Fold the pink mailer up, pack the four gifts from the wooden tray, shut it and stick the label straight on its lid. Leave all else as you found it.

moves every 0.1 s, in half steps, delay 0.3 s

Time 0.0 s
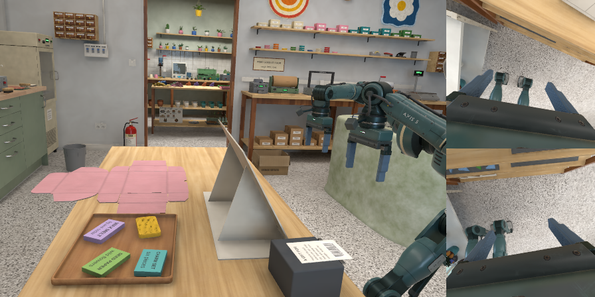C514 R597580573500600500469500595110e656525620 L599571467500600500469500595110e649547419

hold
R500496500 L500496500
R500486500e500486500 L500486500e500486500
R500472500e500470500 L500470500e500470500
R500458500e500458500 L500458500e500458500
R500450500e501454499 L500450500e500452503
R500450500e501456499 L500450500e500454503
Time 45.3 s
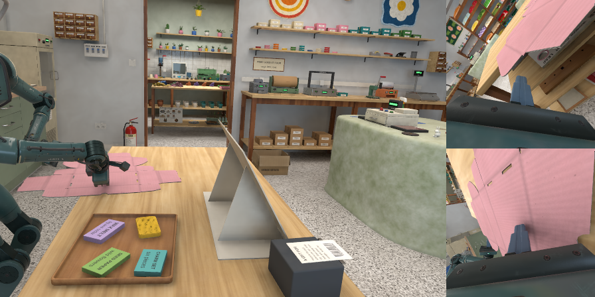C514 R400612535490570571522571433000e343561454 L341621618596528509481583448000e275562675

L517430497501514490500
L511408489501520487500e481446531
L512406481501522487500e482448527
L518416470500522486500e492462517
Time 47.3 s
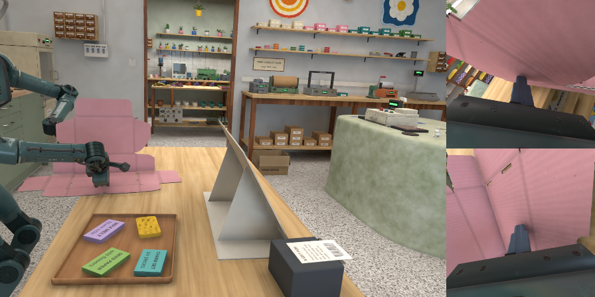C514 R400612535490569571522571434000e343561455 L375587566589524462461584462000e312549659

R501484493 L536542463513498532500e540466439
R511470463 L524528476507498518500e522484460
R530470415 L511514489503500508500
R543482375 L503510497
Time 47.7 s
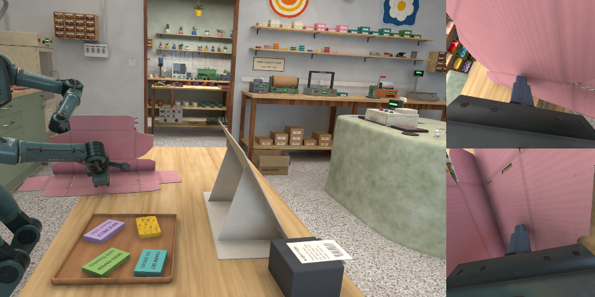C514 R400612535490570571522571433000e343561454 L385597554578553467438573472000e326540642

R547488356 L504510499
R540490369e504474487 L506516497
R526492413 L506518497
R515496456 L504520496
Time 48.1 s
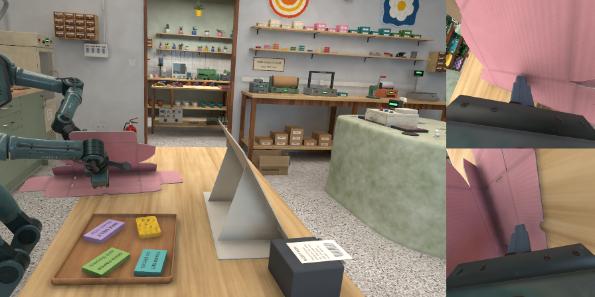C514 R406607514490570570522570433000e342556450 L387600551575559469434570474000e329538636

hold
R501504499
hold
hold
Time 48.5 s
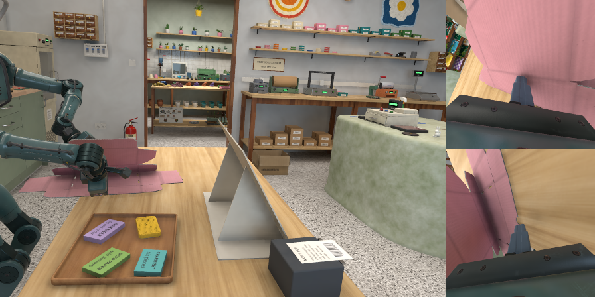C514 R411605498490570570522571433000e343553448 L388601550575558468434571473000e330540635

hold
hold
R504502499
R504504499
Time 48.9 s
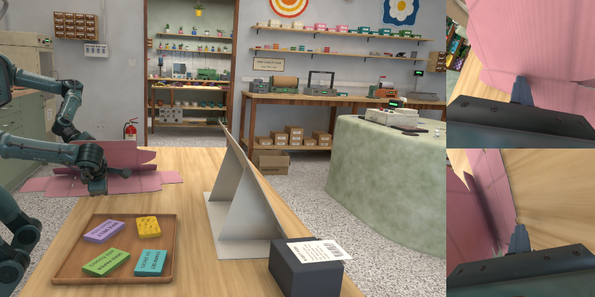C514 R411605498490570570522570433000e343553448 L388601550575558468434571473000e330540635

hold
hold
hold
L501512504
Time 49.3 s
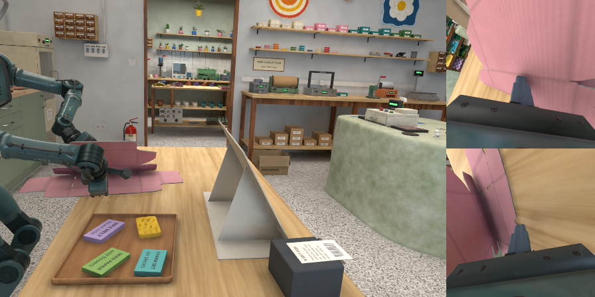C514 R411606498490570570522570433000e343553449 L388602549575558468434570473000e330540635

L503520503
L503528500
L503534500
R501502499 L503540500
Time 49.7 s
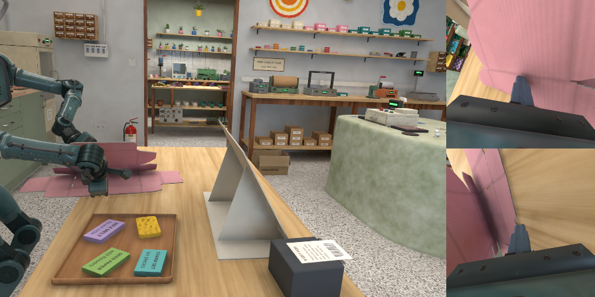C514 R411606498490570570522570433000e343553449 L388602549575558468434570473000e330540635

L501542501
L501542504
L501542504
hold
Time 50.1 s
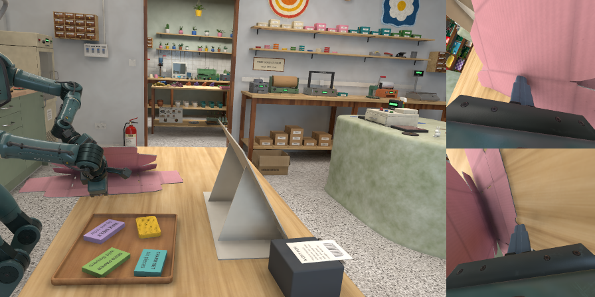C514 R411605498490571570522570432000e343553449 L388603548576556468436572472000e329543634

hold
L500538506
hold
hold
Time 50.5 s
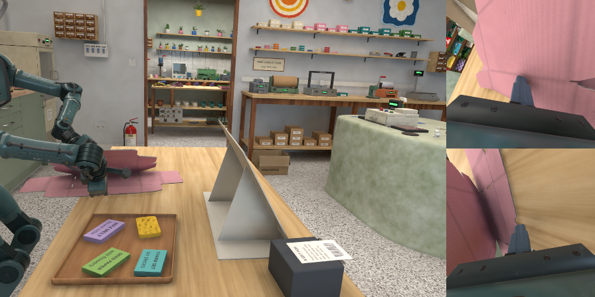C514 R411605497490570570522570433000e343553449 L388604548577555467436572472000e329544634

hold
hold
hold
hold
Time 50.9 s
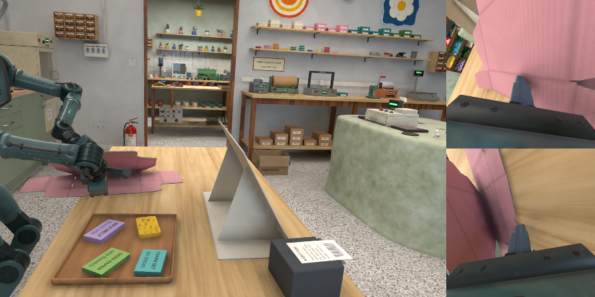C514 R411605497490570570522570433000e343553449 L388604548576555467436572472000e329544634

hold
hold
hold
hold
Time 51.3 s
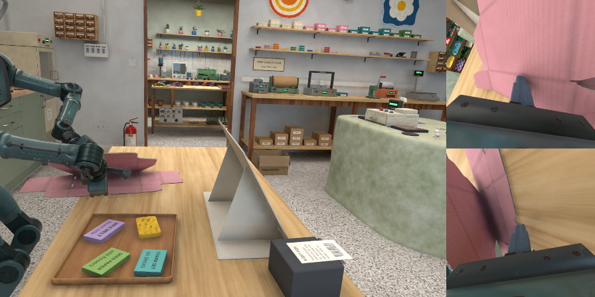C514 R411605497490570570522570433000e343553449 L388604548576556467436572472000e329544634

hold
L499530510
L496514513
R501502504 L495500514
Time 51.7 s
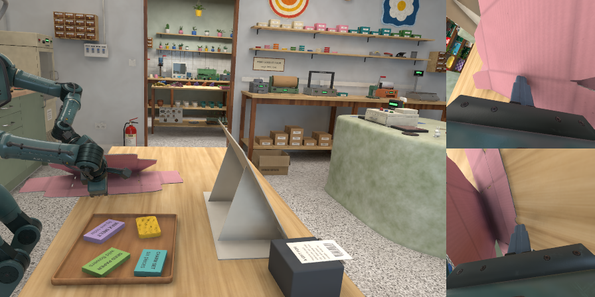C514 R411605497490570570522570433000e343553449 L388604548576556467436572473000e329544633

R495504523 L495492514
R488506544 L495488511
R477514570 L496492507e501484504
R472522584 L496496504e501488501
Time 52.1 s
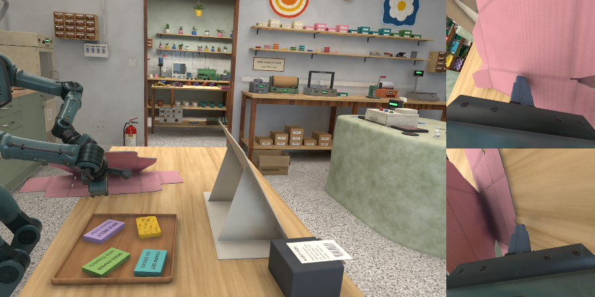C514 R411606498490570570522570433000e343553448 L388603549575558468434571473000e329543634

R477530567 L497498503
R489534540 L497498503
R496528518 L497498503
R497520509 L494494509499500496500
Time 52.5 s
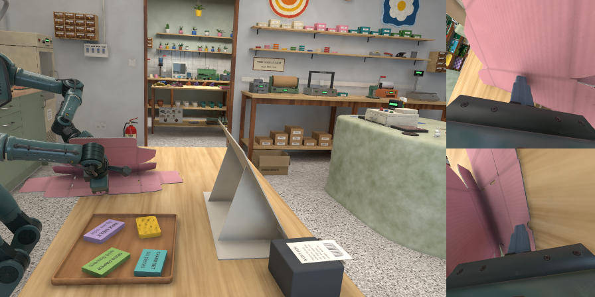C514 R406609513490571570522570432000e342555449 L387601551575559469434570474000e329540636

L488488521494500486500
R497516506 L479484533490500476500
R497516506 L481486534488500472500
L483492529488500475500
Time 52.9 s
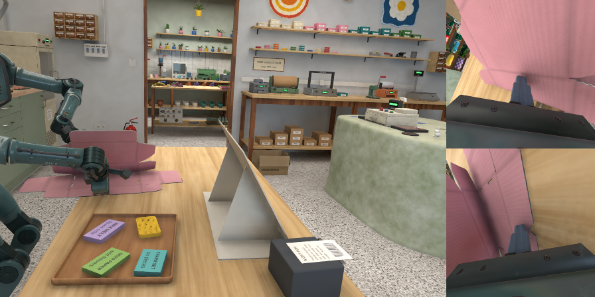C514 R406612516490570571522571433000e342558451 L386600552576556468436572473000e329539637

L488496521490502479500
L490498519491502480500e474526524
L492502517
L490504516499500496500
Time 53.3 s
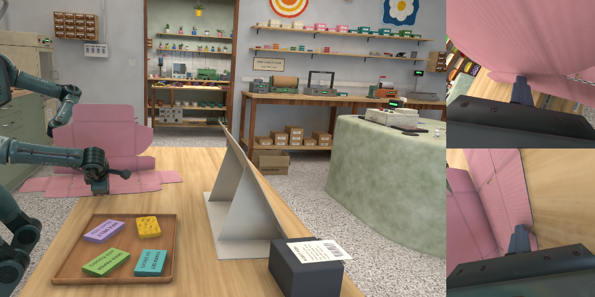C514 R406612516490570571522571433000e342558451 L382597559585539464450580467000e322547647

L489504517499500499500
L488508519
L486512520
L485514521
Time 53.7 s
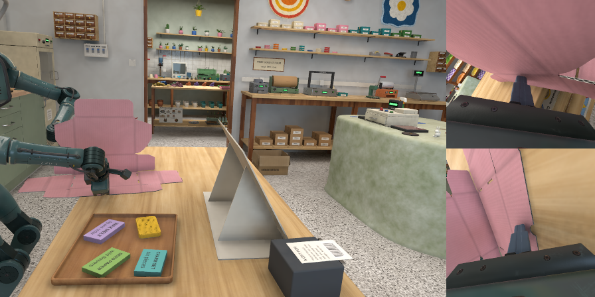C514 R406612516490570571522571433000e342558451 L379597562587531463456582464000e317551651

L492510514
hold
hold
L501500501
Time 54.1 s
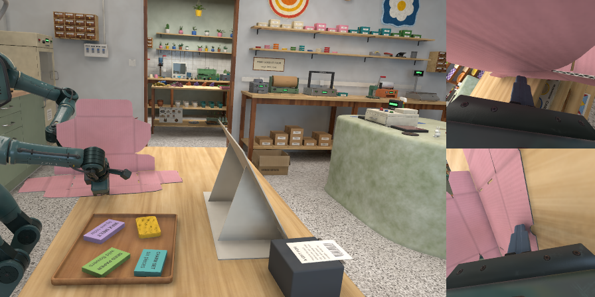C514 R406612516490570571522571433000e342558451 L376599567588531463456582464000e314552655

hold
L508496491
L521490473500500503500e526488476
L533490460506498511500
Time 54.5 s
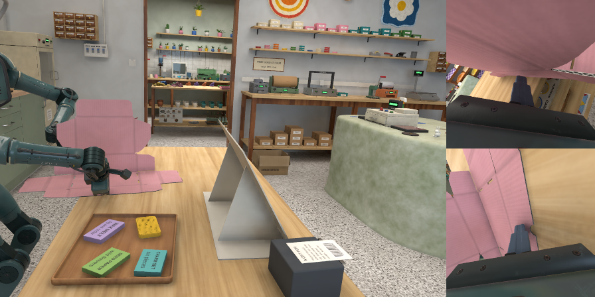C514 R406612516490570571522571433000e342558451 L376599567588531463456582464000e313552656

L536494457512498522500
L536502457513498532500
L536514454515500537500
R503500494 L530518460513500529500
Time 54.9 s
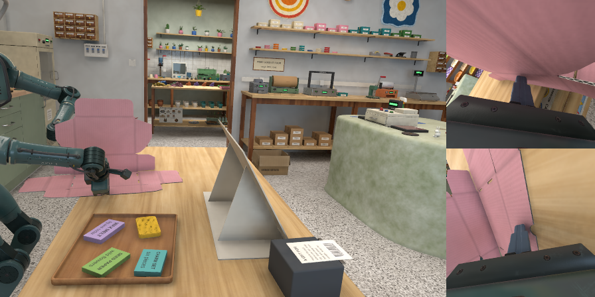C514 R406612517490570571522571433000e342558451 L380597561586537464452581466000e318550651

R512470476 L522512471506500517500e525472460
R526456436 L512510484
R538466392 L506514491
R531484396 L504520493
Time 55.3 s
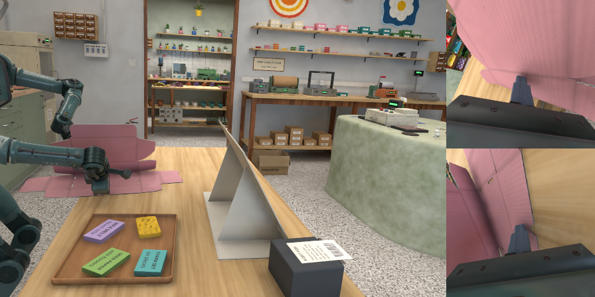C514 R406611516489570570522571433000e343558451 L387600552576558469435571473000e328540639

R516496446 L503522491
L501522493
R500500500 L501526496
L501530496
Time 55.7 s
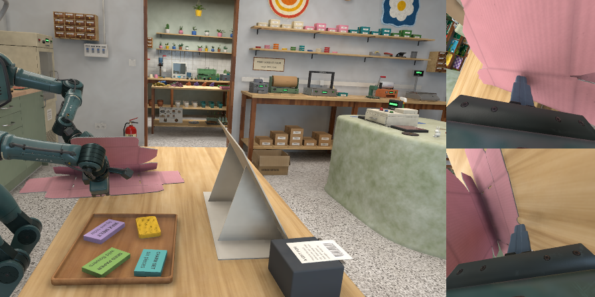C514 R412605497490570570522571433000e344553449 L388602550575558469434570473000e330540635

L501534499503500503500
L500534500
R503504500 L499534501
hold
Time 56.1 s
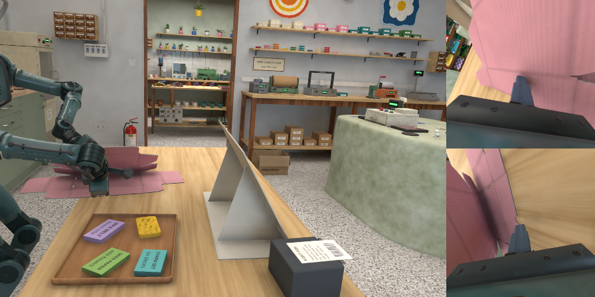C514 R412605496490570570522570433000e344553450 L389604548576557468435571472000e329543633

L500532503
hold
hold
hold
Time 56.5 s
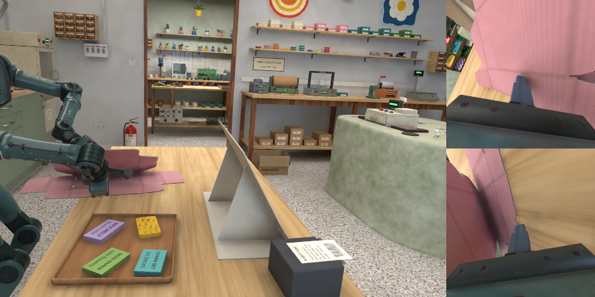C514 R412605496490570570522570433000e344553450 L389604548576556468436571472000e329544633

L499530504
hold
hold
hold
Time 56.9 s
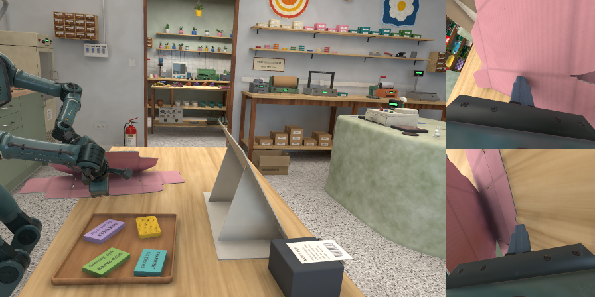C514 R412605496490570570522570433000e344553450 L389605548576556468436571472000e329544633

hold
hold
hold
hold
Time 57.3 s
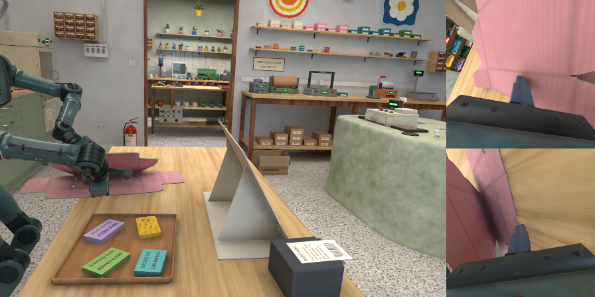C514 R412605496490570570522570433000e344553450 L389605548576556468436571472000e329544633

hold
hold
hold
hold
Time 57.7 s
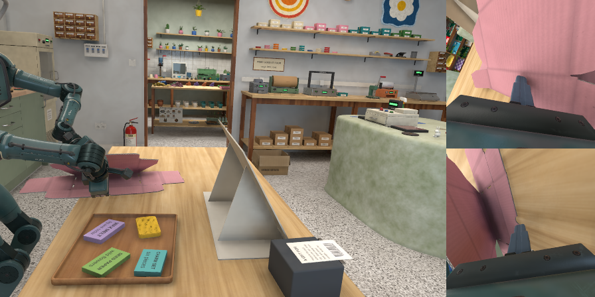C514 R412605496490570570522570433000e344553450 L389605548576556468436571472000e329544633

hold
hold
hold
hold
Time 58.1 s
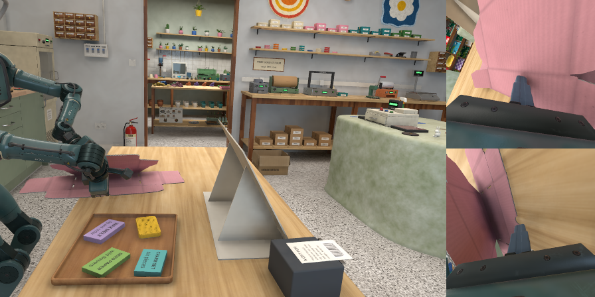C514 R412605496490570570522570433000e344553450 L389605548576556468436571472000e329544633

hold
L496518507
L493502510
R499504510 L492492511e504476507
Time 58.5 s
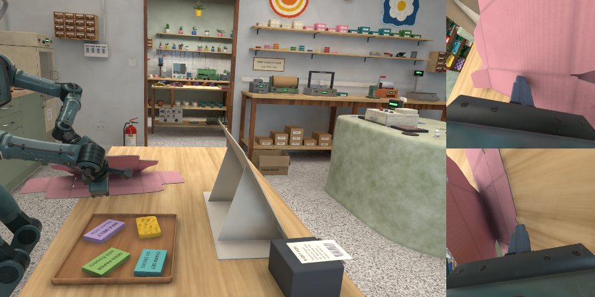C514 R412605496490570570522570433000e344553450 L389605548576556468436571473000e329544633

R492504528 L492486511
R482510555 L494486509
R473518585e494508500 L497492506
R473526585 L499496501
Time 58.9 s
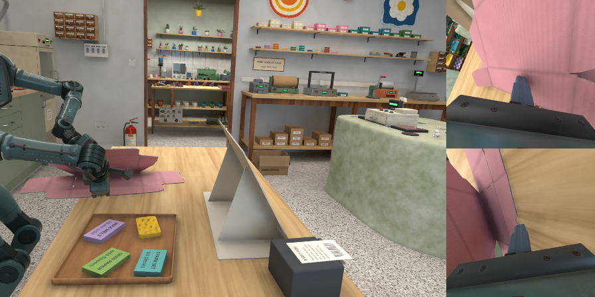C514 R412606498490570570522570433000e344554450 L388603549575558469434570473000e330542634

R481532557 L499498501
R491532530 L497498503
R495526514 L496496504
R494520509 L490492513497500492500
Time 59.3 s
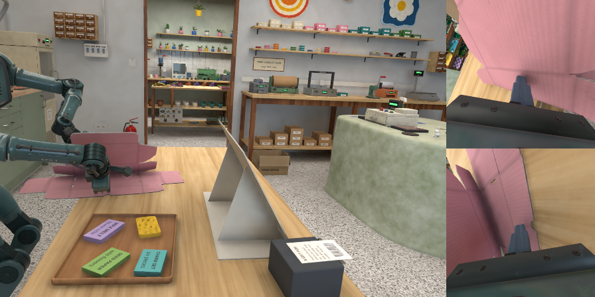C514 R407610514490571570522570432000e343556450 L387601550575559469434570473000e330539635

L483486526491500480500
R494518506 L479486533488500475500
L481488531488500472500
L483494526488502475500
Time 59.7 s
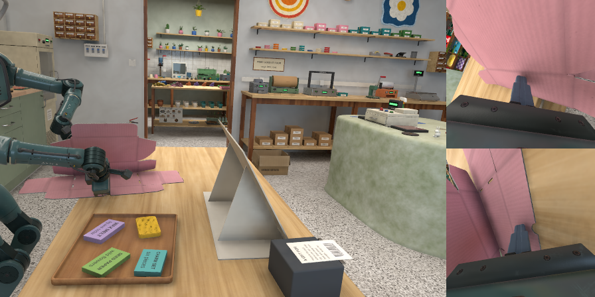C514 R407612516491570571522571433000e343558451 L386600552577555468437573472000e329540637

L488498521490502479500
L490500519493500485500e476520522
L490500519497500492500
L490504519
